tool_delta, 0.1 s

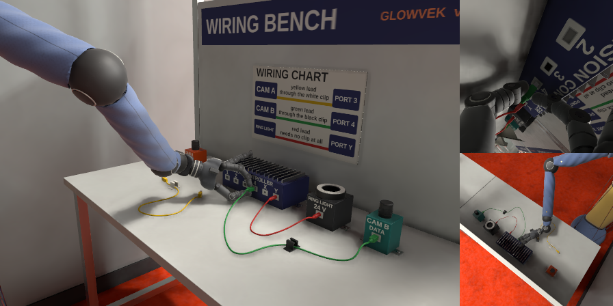R 64 469 1208, 93 36 9, 24 -77 59, 67, tips 0 -24 178, 15 127 155, -15 3 170. Base. Camera 518, 0 28 96, 100 -1 0

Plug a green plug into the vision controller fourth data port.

R501499501500500500486t500503498i500501500m500487493 B500500500
